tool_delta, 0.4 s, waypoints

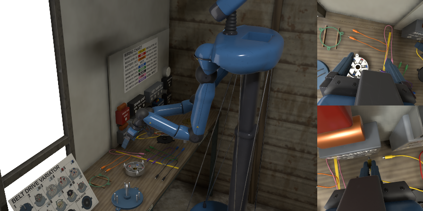R -154 1197 2155, -45 87 22, 44 0 90, 10. L -171 1087 1881, -38 91 19, 44 0 90, 94. Base. Camera 1256, 0 41 91, 100 -1 0

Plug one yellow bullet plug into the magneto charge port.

R502500502500500500490 L500500500501498500500 B500500500
